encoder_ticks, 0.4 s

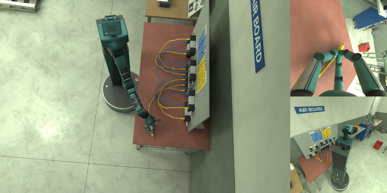R joints -11 29 58 33 -57 46, 683 146 30, 77 -1 -63, 30 -87 39, 0, tips 0 -9 153, 5 3 152, -9 5 154. Torso joints 721. Base. Camera 973 -48 2122, -29 10 -95, 25 97 3
1922,2375,2708,2427,1396,2567,0,0,-9,153,5,3,152,-9,5,154,721,0,0,2048

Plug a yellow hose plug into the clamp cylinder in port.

1921,2374,2716,2424,1390,2572,0,0,-1,150,-1,-1,149,2,-1,149,759,0,0,2048
